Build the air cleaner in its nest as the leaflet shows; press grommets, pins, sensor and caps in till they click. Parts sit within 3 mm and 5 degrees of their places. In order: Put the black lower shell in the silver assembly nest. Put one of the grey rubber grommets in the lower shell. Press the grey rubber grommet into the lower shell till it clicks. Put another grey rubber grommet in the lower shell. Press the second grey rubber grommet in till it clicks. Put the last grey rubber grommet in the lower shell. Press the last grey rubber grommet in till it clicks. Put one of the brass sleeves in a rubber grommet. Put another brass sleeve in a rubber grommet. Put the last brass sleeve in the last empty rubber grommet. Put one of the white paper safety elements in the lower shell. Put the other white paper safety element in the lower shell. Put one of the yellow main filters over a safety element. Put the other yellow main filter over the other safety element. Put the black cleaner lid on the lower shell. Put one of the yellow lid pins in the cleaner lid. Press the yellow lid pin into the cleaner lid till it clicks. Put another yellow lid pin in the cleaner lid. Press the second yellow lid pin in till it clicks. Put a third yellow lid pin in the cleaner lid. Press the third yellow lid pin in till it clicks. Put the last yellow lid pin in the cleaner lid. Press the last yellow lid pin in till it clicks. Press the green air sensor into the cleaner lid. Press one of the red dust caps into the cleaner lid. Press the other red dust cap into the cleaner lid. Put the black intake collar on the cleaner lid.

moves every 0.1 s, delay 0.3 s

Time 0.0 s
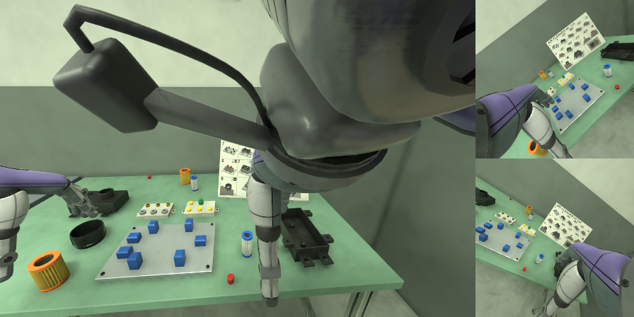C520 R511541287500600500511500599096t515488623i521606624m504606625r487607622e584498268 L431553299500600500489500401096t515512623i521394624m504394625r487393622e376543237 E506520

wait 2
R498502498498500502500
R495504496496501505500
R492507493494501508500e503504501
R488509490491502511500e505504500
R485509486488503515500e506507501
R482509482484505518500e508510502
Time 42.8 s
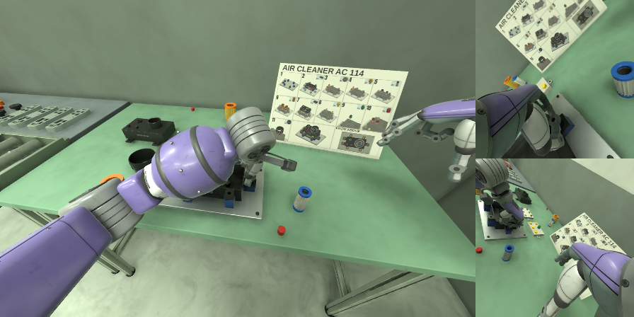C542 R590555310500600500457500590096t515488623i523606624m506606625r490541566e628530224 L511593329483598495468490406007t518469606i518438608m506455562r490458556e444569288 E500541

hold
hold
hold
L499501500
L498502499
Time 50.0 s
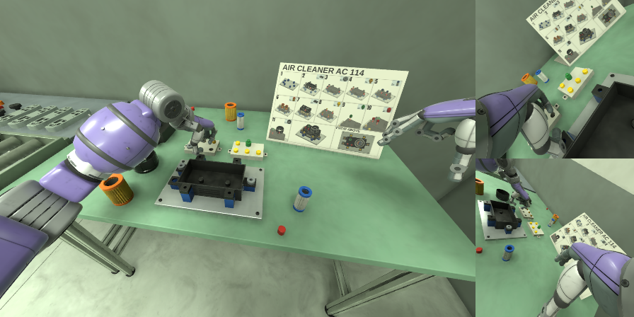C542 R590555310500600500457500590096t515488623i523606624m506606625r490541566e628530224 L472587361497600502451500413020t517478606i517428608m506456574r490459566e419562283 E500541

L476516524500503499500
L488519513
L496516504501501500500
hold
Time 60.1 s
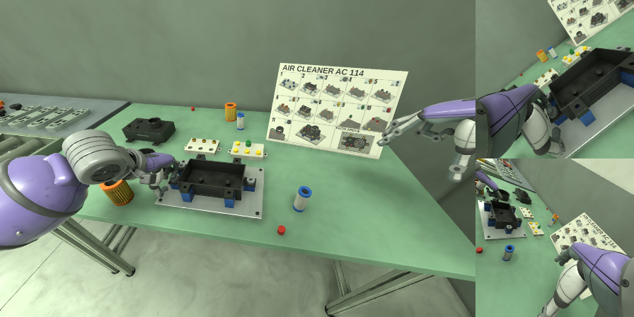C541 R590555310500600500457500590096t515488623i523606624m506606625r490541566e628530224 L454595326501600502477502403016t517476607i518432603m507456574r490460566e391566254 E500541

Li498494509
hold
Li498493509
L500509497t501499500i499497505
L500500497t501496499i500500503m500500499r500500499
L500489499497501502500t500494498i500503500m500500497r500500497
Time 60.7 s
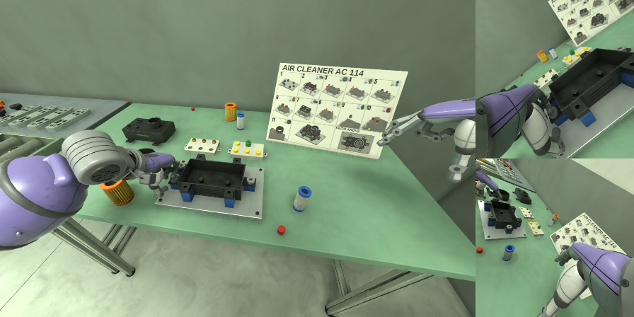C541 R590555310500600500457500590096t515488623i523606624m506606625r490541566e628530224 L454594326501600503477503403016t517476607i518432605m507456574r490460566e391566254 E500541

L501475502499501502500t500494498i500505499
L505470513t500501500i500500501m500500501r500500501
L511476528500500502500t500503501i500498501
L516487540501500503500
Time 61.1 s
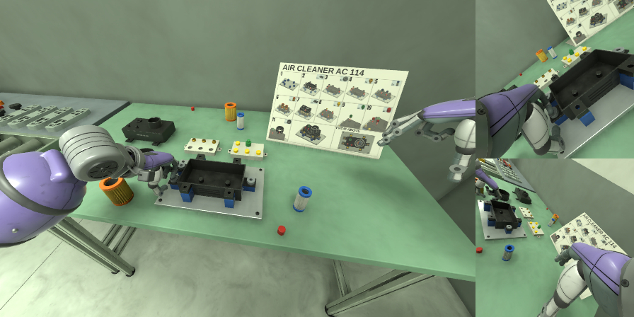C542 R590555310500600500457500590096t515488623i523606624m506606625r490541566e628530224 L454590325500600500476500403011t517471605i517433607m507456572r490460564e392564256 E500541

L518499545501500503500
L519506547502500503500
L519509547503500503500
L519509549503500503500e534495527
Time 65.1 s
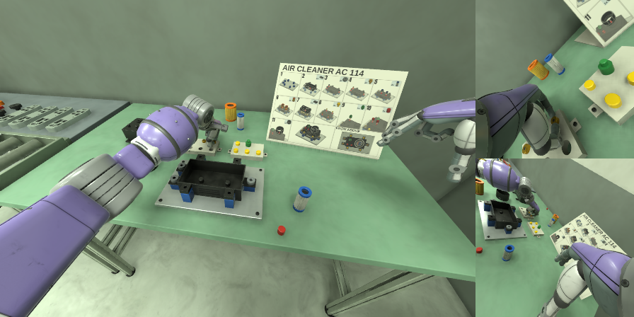C542 R590555310500600500457500590096t515488623i523606624m506606625r490541566e628530224 L478602386486599506475503403005t517469606i518440607m507456574r490460566e444558293 E500541

L500481500t500495498m500500497r500500497
L502472498i501506498m500500497
L504469493m500500497r500500497
L512473479
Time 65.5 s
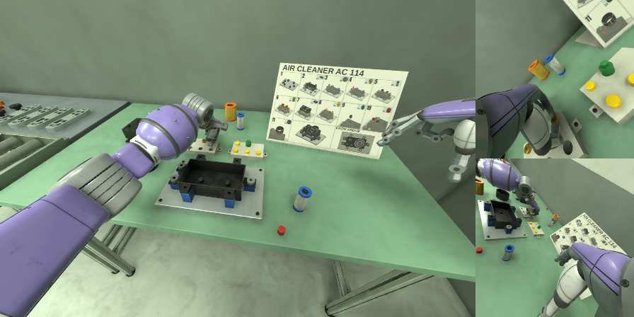C542 R590555310500600500457500590096t515488623i523606624m506606625r490541566e628530224 L478598386486599506475503403003t518467606i519441608m507456570r490459562e444557293 E500541

L520481465m500500497r500499497
L525488457e485510494
L526491456m500500497r500499498
L527493455
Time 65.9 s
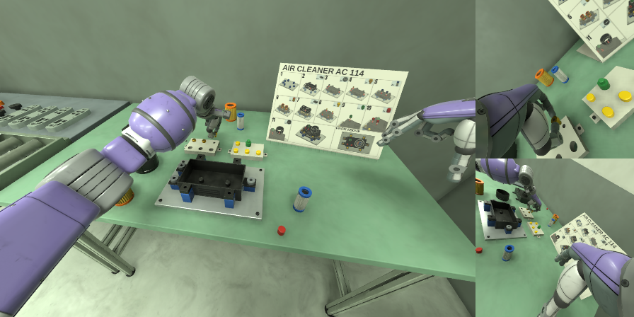C542 R590555310500600500457500590096t515488623i523606624m506606625r490541566e628530224 L483587377486599507475503403003t518467606i519441608m507456566r490459558e439557292 E500541

L526493456
L527494455m500499499r500499499
L528493455
L528493454e510504500
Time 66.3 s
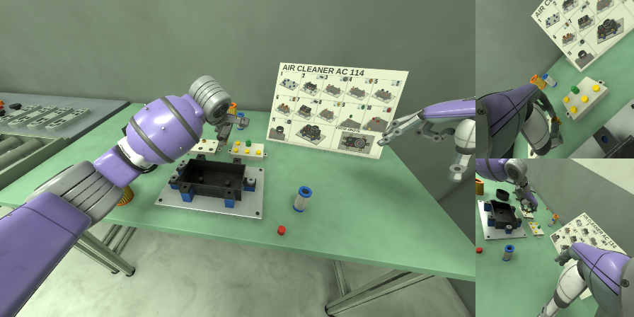C542 R590555310500600500457500590096t515488623i523606624m506606625r490541566e628530224 L494583358486599507476504403003t518467606i519441608m507456564r490458557e436561290 E500541

L526495456e512503501
L524504460
L521515466
L514520478
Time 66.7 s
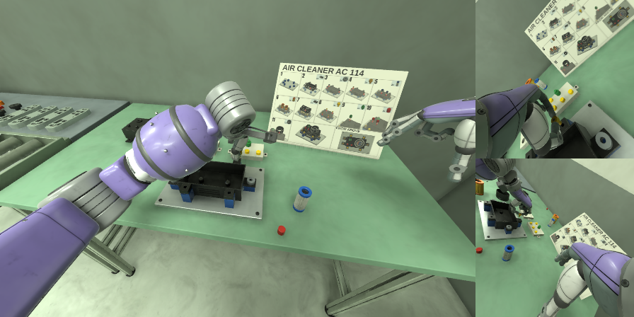C542 R590555310500600500457500590096t515488623i523606624m506606625r490541566e628530224 L505580339486599507475504403004t518467606i519441608m507455563r490457556e440564290 E500541

L505519492
L501513498
hold
hold
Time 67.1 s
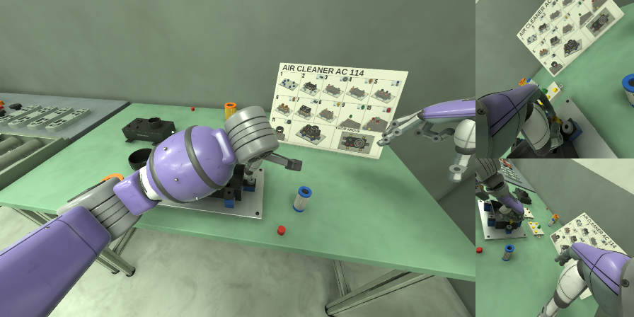C542 R590555310500600500457500590096t515488623i523606624m506606625r490541566e628530224 L511587329486599507475503403004t518467606i519441608m507455563r490457556e443569288 E500541

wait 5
L500501499
L500503499
L500504500t500496498i500507496
L500503500
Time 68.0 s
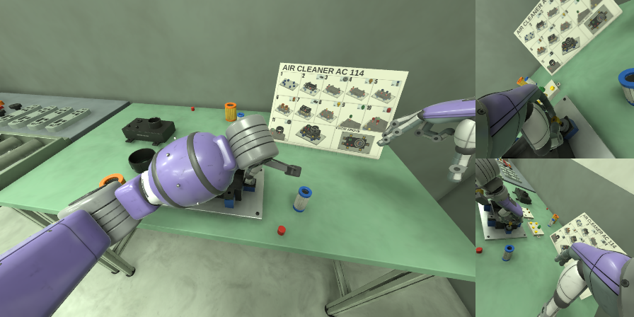C542 R590555310500600500457500590096t515488623i523606624m506606625r490541566e628530224 L511589329486599506475503403004t518467606i519441608m507455563r490457556e443570287 E500541

L500503500
L500502499
hold
L500501500
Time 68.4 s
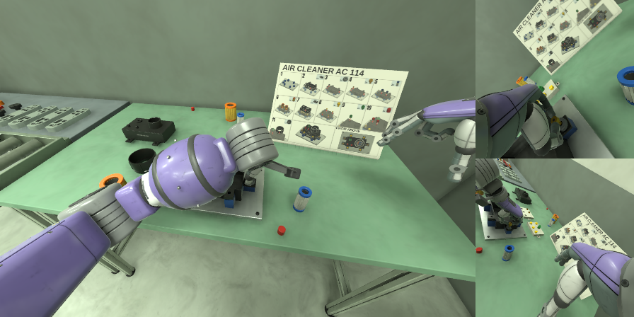C542 R590555310500600500457500590096t515488623i523606624m506606625r490541566e628530224 L511590329486599506475503403004t518467606i518441608m507455563r490457556e443571287 E500541

L500501501
L500501501
L500501500
hold
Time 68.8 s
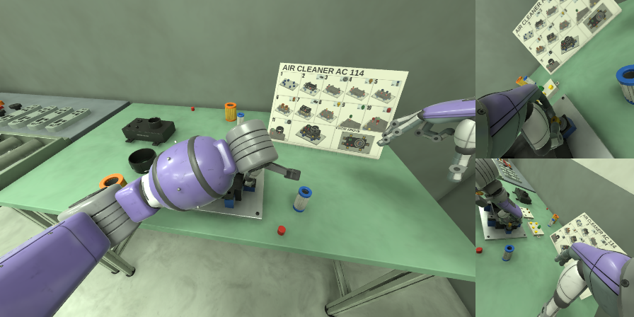C542 R590555310500600500457500590096t515488623i523606624m506606625r490541566e628530224 L511591329486599506475503403004t518467606i518441608m507455563r490457556e443571287 E500541

hold
hold
L500502500
L500505500
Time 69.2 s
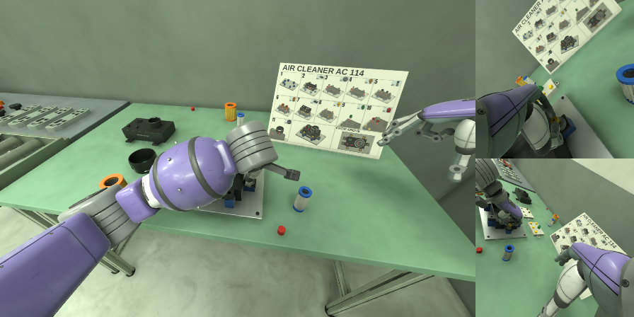C542 R590555310500600500457500590096t515488623i523606624m506606625r490541566e628530224 L511591329486599506475503403004t518467606i518441608m507455563r490457556e443571287 E500541

L500506500
L500505500
hold
hold
hold
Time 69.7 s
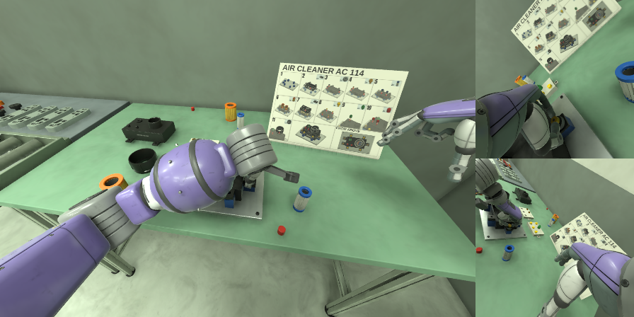C542 R590555310500600500457500590096t515488623i523606624m506606625r490541566e628530224 L511593329486599506475503403004t518467606i518441608m507455563r490457556e442572286 E500541

Lt500498499i501504498
Lt500499500i500501500
Lt500501500i500499500
Lt500502500i500498500
Lt500503501i500498500
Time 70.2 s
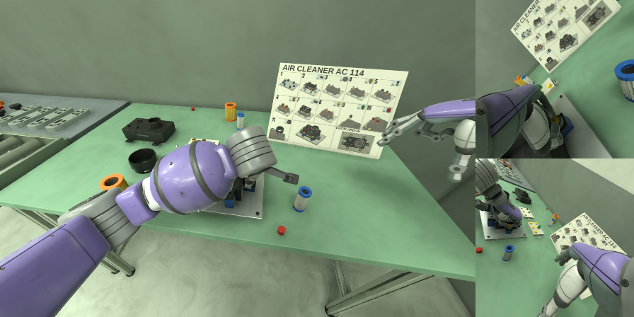C542 R590555310500600500457500590096t515488623i523606624m506606625r490541566e628530224 L511593329486599506475503403004t518467606i518441608m507455563r490457556e442572286 E500541

Lt500504501i500497500
Lt500505500i499493499m500501504r500501504
Lt499505500i499495499m500501506r500502506
Lt499502499i499497500m500500506r500503507
Lt500499499m500500506r500501505
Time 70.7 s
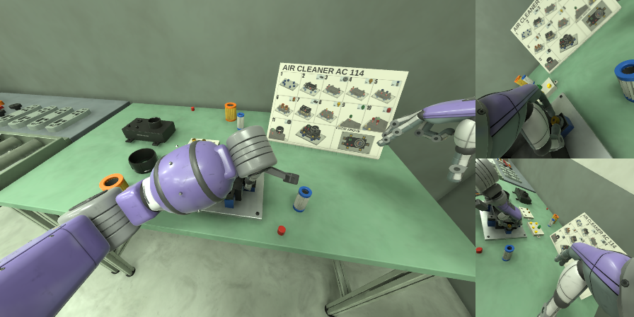C542 R590555310500600500457500590096t515488623i523606624m506606625r490541566e628530224 L511593329486599506475503403011t518472607i518436608m507455564r490458557e442572286 E500541

Lm500500505r500500504
Lm500501504
Lr500500502
hold
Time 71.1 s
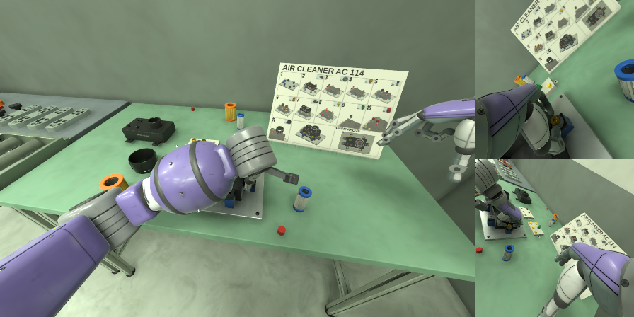C542 R590555310500600500457500590096t515488623i523606624m506606625r490541566e628530224 L511593329486599506475503403013t517473606i517433608m507456572r490460564e442572286 E500541

hold
L500490500t500501501i500499500
L498480502
L491476512t500501500
L483479523e489484507
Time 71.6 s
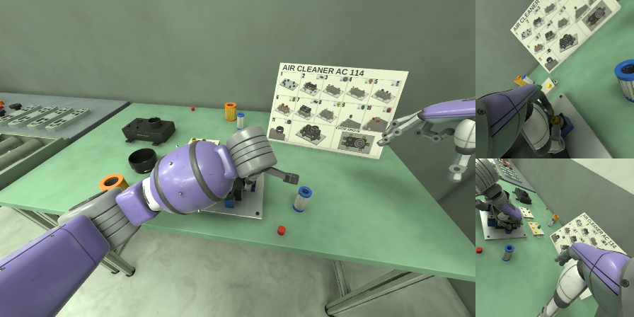C542 R590555310500600500457500590096t515488623i523606624m506606625r490541566e628530224 L511592329486599506475503403013t517473606i517433608m507457574r490460566e443572286 E500541

L476490532e483487503
L471501538500499499500e481492499
L469505541
L469506540
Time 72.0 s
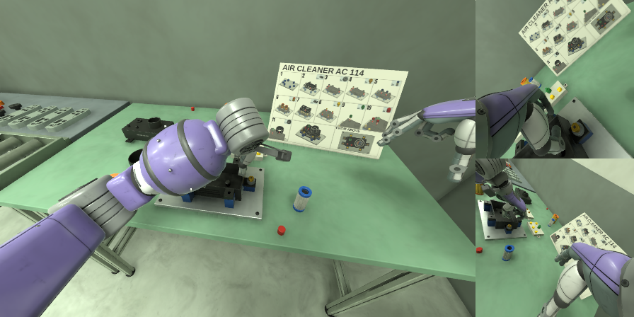C542 R590555310500600500457500590096t515488623i523606624m506606625r490541566e628530224 L504584337486599506475503403014t517474606i517432608m507457574r490460566e439566289 E500541

L469506540
L469506541
L469506542
L470506540
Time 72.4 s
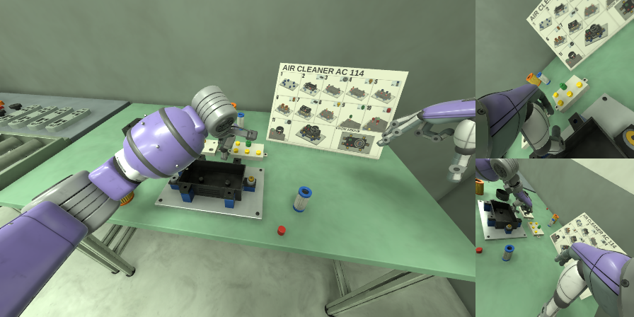C542 R590555310500600500457500590096t515488623i523606624m506606625r490541566e628530224 L491586355486599506476502403014t517474606i517432608m507457574r490460566e433563288 E500541

L470506540
L470507540
L472510537
L476514532
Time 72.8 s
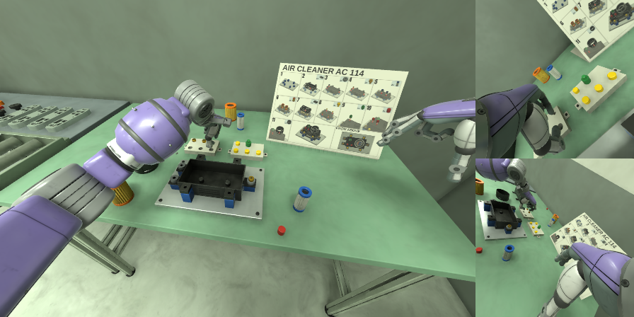C542 R590555310500600500457500590096t515488623i523606624m506606625r490541566e628530224 L478589373487599505476502403014t517474606i517432608m507457574r490460566e433560290 E500541

L485517521
L494517510
L499512503
L500504500
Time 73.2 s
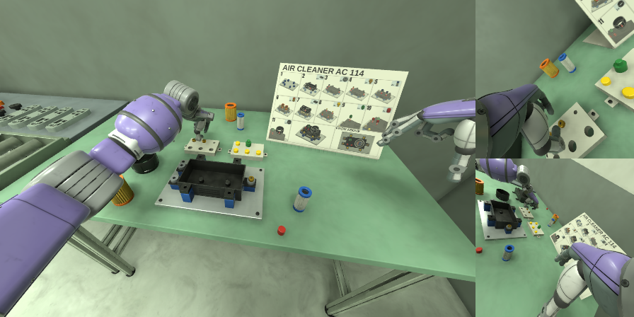C542 R590555310500600500457500590096t515488623i523606624m506606625r490541566e628530224 L468594386487599506476502403014t517474606i517432608m507457574r490460566e438556292 E500541

hold
hold
hold
hold
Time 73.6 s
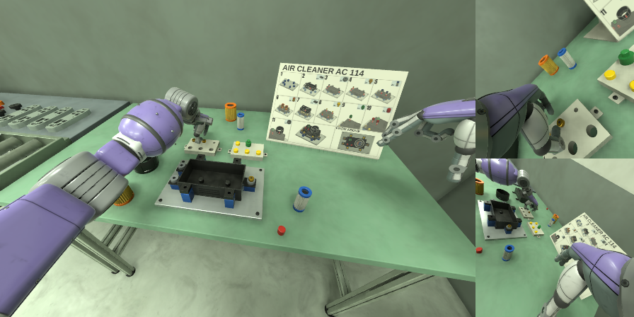C542 R590555310500600500457500590096t515488623i523606624m506606625r490541566e628530224 L467597387487599506476503403014t517474606i517432608m507457574r490460566e438557292 E500541

hold
L500506500
L501511501
L501512501
L501510500500501501500
L500507500
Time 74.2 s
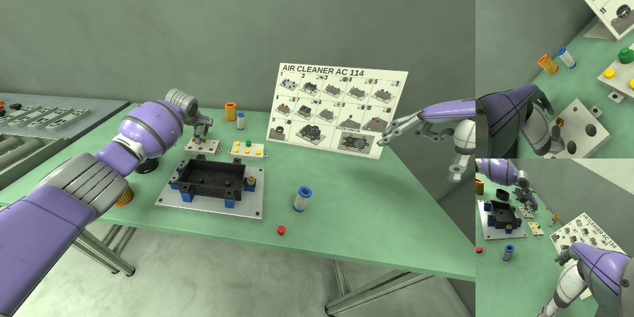C542 R590555310500600500457500590096t515488623i523606624m506606625r490541566e628530224 L467599387487599506476503403014t517474606i517432608m507457574r490460566e439558292 E500541

hold
hold
hold
Lt500495500i500505500
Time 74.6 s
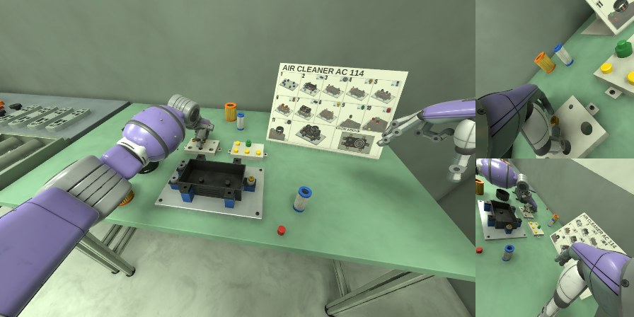C542 R590555310500600500457500590096t515488623i523606624m506606625r490541566e628530224 L467602388486599507475503403014t517474606i517432607m507457574r490460566e440559292 E500541

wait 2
Li500504501
Li500504501
Lt500498501i500504501
Lt500497500i500505500
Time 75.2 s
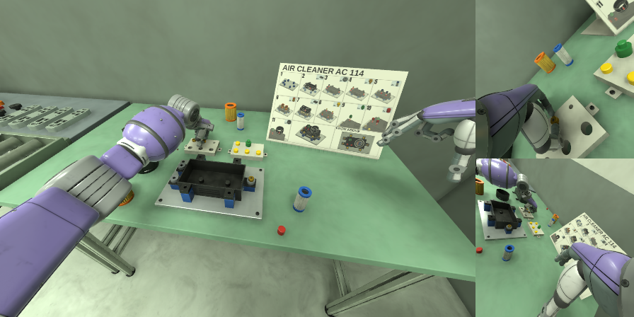C542 R590555310500600500457500590096t515488623i523606624m506606625r490541566e628530224 L467602388486599507475503403007t517469606i518437607m507457574r490460566e440559292 E500541

Lt500500499i500501499
Lt501498498i501503498m500500498r500500498
Lt501496497i501504497m500500497r500500497
L500496499m500500497
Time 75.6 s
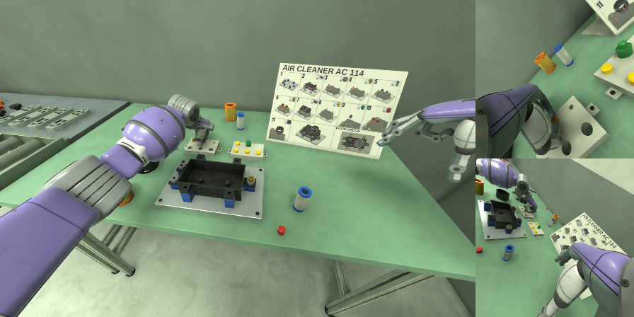C542 R590555310500600500457500590096t515488623i523606624m506606625r490541566e628530224 L467602388486599507475503403004t517468607i518441608m507457574r490460566e440558292 E500541

L500487500t500496499i501505499m500500497r500500497
L500476499m500500497r500500497e493489502
L499470496m500500497
L497473485t500496498m500500497r500500497
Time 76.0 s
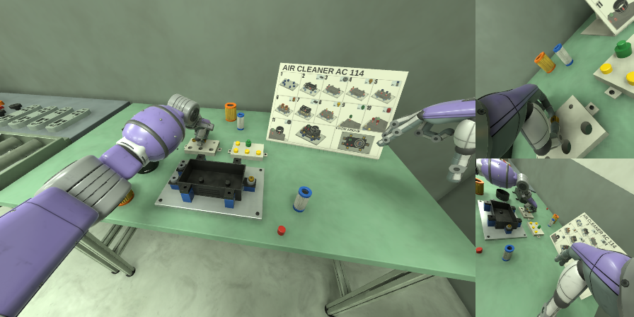C542 R590555310500600500457500590096t515488623i523606624m506606625r490541566e628530224 L467600387486599506475503403003t518467605i519440607m507457570r490460563e439558292 E500541

L494481469
L490489456i500505497m500500497r500499497
L489494451
L489497450e461511475
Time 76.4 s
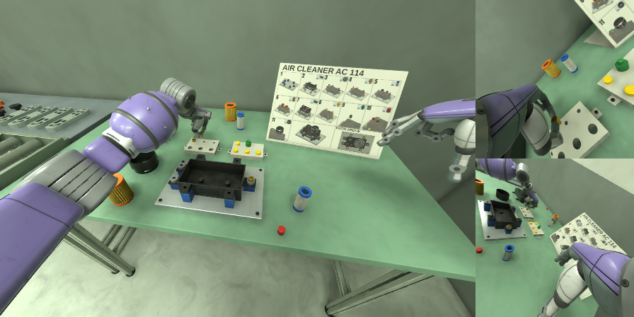C542 R590555310500600500457500590096t515488623i523606624m506606625r490541566e628530224 L466589380486599507475503403003t518467606i519441608m507457567r490460559e430557290 E500541

L489498449m500499498r500499499e463508474
L489499449e467506474
L489499449e469504473
L489498450m500499499r500499499e471501473
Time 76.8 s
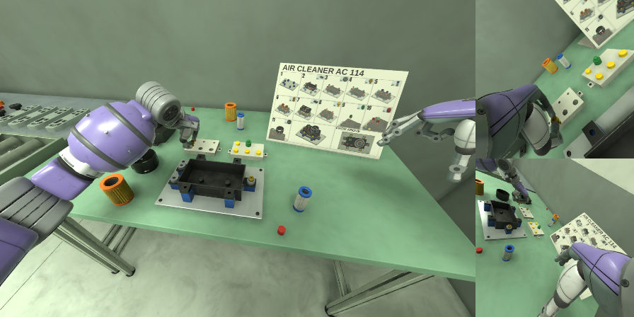C542 R590555310500600500457500590096t515488623i523606624m506606625r490541566e628530224 L461587359486599508475504403003t518467606i518441608m507456564r490459557e413562279 E500541

L490498453e473499474
L492502461
L495508475499499499500
L498510488
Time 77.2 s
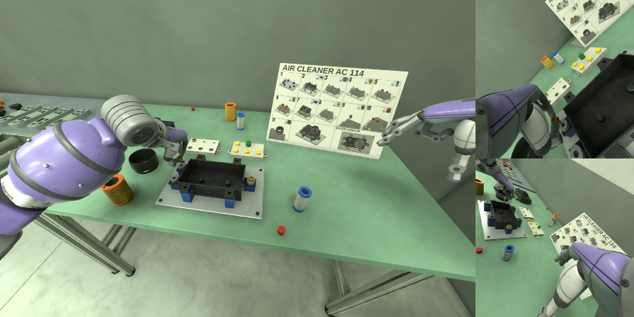C542 R590555310500600500457500590096t515488623i523606624m506606625r490541566e628530224 L457586338486599508475504403004t518467606i518441608m507455562r490457556e400563268 E500541

L499506496499500500500
hold
hold
hold
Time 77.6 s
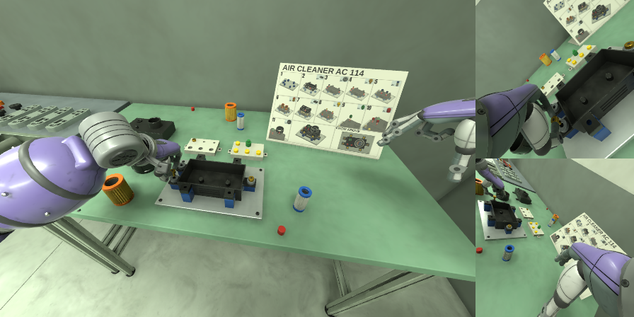C542 R590555310500600500457500590096t515488623i523606624m506606625r490541566e628530224 L455589331486599507476504403004t518467606i518441608m507455562r490457556e396564263 E500541

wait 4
L499501500
L499502500
L500503500
L500503500
L500503500
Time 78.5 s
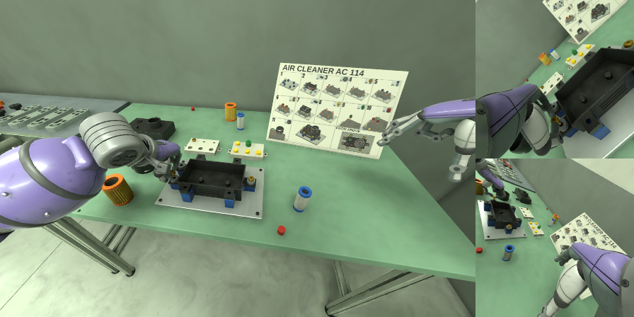C542 R590555310500600500457500590096t515488623i523606624m506606625r490541566e628530224 L455589331486599507476503403004t518467606i518441608m507455562r490457556e396564262 E500541

hold
L500502499
L500502500
L500501501
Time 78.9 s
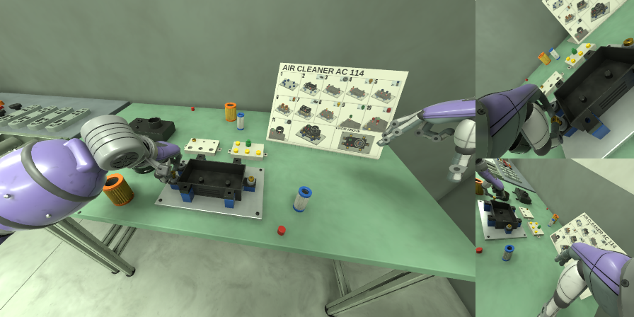C542 R590555310500600500457500590096t515488623i523606624m506606625r490541566e628530224 L455590331486599507476503403004t518467606i518441608m507455562r490457556e396564262 E500541

L500501501
L500501500
hold
hold
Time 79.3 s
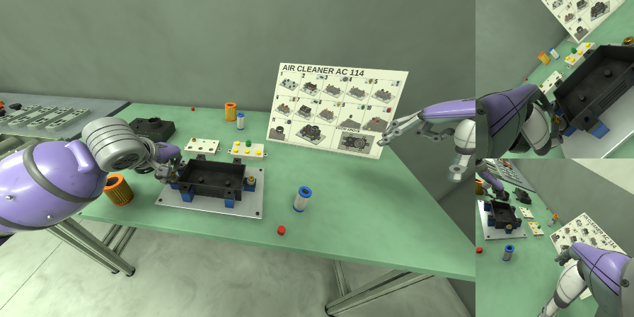C542 R590555310500600500457500590096t515488623i523606624m506606625r490541566e628530224 L455591331486599507476503403004t518467606i518441608m507455562r490457556e396564262 E500541

hold
L500502500
L500505500
L500506500
L500504500
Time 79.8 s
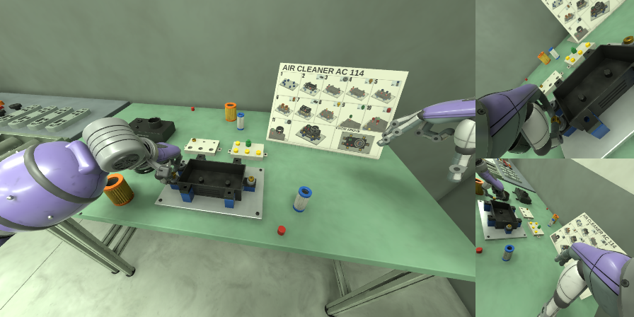C542 R590555310500600500457500590096t515488623i523606624m506606625r490541566e628530224 L455591331486599507476503403004t518467606i518441608m507455562r490457556e396565262 E500541

L500502500
hold
hold
hold
